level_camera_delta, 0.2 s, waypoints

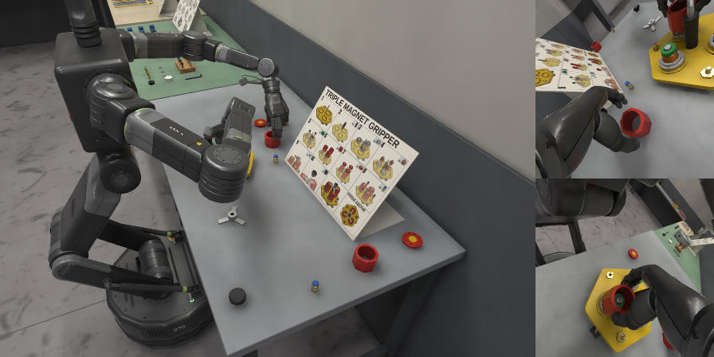R -164 681 919, 0 100 0, -72 0 69, 53, tips 15 11 124, 24 79 125, 6 79 126, -10 43 56, -22 42 51. L 18 711 1123, 0 100 0, -30 0 95, 73, tips 15 -3 124, 24 -91 126, 7 -90 126, -10 -40 66, -21 -39 59. Base. Camera 1597, 0 65 76, 100 0 0

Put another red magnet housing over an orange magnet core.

R499504501500500500485t501523496i499488499m500489498r500500500l501499501 L500511500500500500501t501500500i500500500m500499500r500500500l500499499 B500500500
